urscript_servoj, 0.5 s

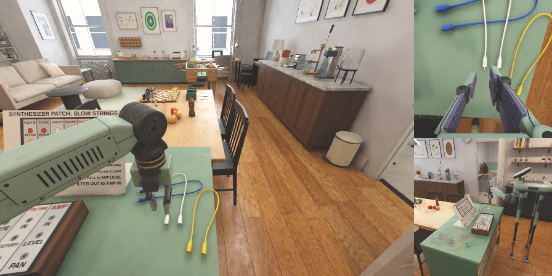R joints -90 112 67 126 60 94 -45, 551 117 101, 2 1 -100, 6 -100 -1, 24. Torso joints 586. Base. Head -1 31. Camera 246 -2 489, 86 -2 -52, -2 -100 0
servoj([-1.5713, 1.9476, 1.1665, 2.1990, 1.0535, 1.6415, -0.7842])
rq_move(204)
set_torso([0.586])
set_base([0.000, 0.000, 0.0000])
set_head([-0.0230, 0.5410])

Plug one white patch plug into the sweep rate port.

servoj([-1.4117, 1.9072, 1.2287, 2.2102, 1.0745, 1.6495, -0.8913])
set_base([0.000, 0.000, 0.0001])
